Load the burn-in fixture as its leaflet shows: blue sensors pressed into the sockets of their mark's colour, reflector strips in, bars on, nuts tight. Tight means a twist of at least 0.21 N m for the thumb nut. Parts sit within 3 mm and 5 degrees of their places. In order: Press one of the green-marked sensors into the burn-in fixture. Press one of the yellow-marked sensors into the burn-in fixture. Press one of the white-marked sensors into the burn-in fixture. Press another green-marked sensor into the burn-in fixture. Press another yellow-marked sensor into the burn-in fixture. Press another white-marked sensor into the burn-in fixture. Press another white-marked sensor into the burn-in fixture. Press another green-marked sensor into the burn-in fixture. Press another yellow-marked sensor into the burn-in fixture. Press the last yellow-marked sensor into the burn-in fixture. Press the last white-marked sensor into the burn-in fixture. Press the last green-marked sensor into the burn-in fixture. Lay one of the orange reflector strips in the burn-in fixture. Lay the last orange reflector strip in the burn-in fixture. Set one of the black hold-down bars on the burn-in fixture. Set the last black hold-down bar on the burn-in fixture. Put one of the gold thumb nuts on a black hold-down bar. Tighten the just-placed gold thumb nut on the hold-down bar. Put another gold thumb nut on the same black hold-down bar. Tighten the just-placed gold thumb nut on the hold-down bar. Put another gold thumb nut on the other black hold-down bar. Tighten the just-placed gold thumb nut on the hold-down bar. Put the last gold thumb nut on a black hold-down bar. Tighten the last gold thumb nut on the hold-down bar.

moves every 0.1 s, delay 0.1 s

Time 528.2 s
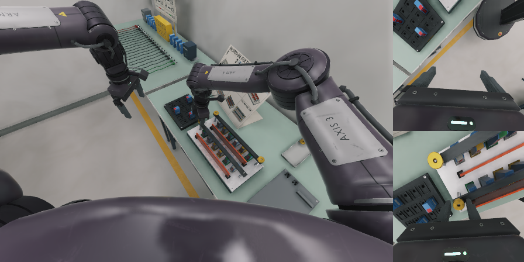C556 R505646361500600501530501404037e550542308 L437606351501600499478499402110e398516290

R501499498500488500500
hold
hold
hold
R502500498
R502500497500500500497
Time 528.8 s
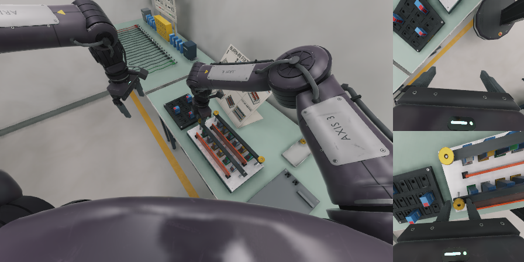C556 R505645361500600501544501410037e549541308 L437605351501600499478499402110e398515290

hold
hold
hold
R501499499500500501497
hold
